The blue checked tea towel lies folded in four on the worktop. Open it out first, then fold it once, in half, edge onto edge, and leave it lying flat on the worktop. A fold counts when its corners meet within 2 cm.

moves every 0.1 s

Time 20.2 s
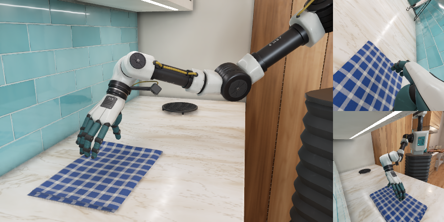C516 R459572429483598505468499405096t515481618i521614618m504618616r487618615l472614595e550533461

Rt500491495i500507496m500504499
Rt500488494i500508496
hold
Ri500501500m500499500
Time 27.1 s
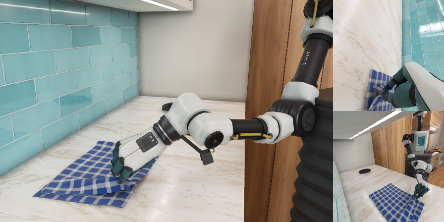C516 R475580398452579537433494426000t511540625i517553626m506544570r491540562l479540556e585552430

Rm500500497r500500497l501501498
Rm500500497r500500497l500501498
Rm500500497l500500498
R501498500m500500497r499501498l500500498
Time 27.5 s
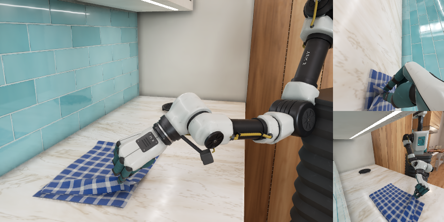C516 R475580398452579537433494426000t511540625i517553626m506544566r491540559l479541553e585552430

R503488506497504499500m500500497l500500498
R504475514492509498500m500501498r500501498l500501498
R507465523489513497500r500501499
R508462528488514498500m500501499r500501499l500501499
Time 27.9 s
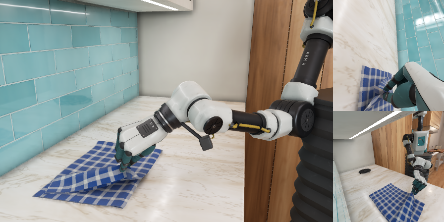C516 R476574402456583535427490432000t511540625i517553626m506544563r490541557l479541551e585553432

R510461533488515500500r500502499
R511463535488516502500
R512464537488516504500
R513468539489516505500r499501500
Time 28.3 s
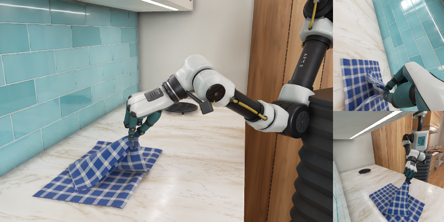C516 R480558417462588527414477454000t511540625i517553626m506545563r490543556l478542551e585555438

R513471541490515507500
R514474542491515508500
R515477544492515510500
R516479545493515511500
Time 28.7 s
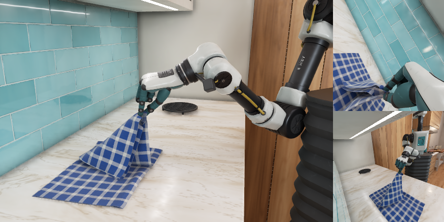C516 R485548434457587523410462477000t510540625i517553626m506545563r490543556l478542551e588559450

R516483547494515512500
R516485548495515512500
R516490548496515512500
R516493548497514512500
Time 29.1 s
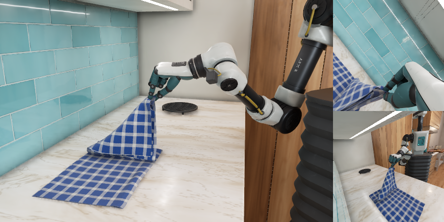C516 R491542454448581526416446499000t510540625i517553626m506545563r490543556l478542551e594562471

R515497545498513511500
R515499543499512510500
R514502540500511509500
R513504538500510508500
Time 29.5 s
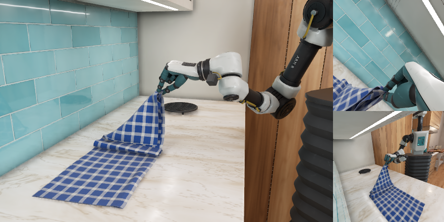C516 R497542472442574534425435513000t510540625i517553626m506545563r490543556l478542551e601556497

R512506536501509508500
R511508536501509508500
R511511535501508508500
R511512534501507508500
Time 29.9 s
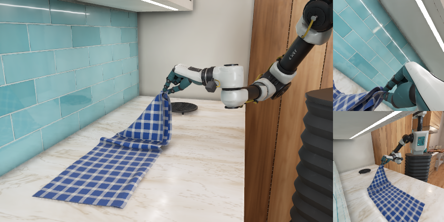C516 R502545488438567541435427521000t510540625i517553626m506545563r490543556l478542551e604542518

R510514533500506507500
R510515532500505507500
R510518532499503507500
R510519531499502507500
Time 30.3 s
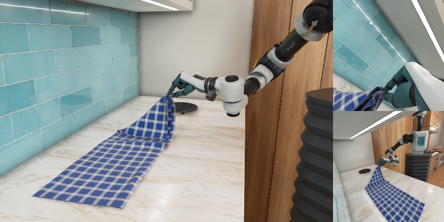C516 R506552502434561545444421525000t510540625i517553626m506545563r490543556l478542551e605527531

R510521531498501506500
R510524531497499506500
R509526530495497504500
R508528529494496503500
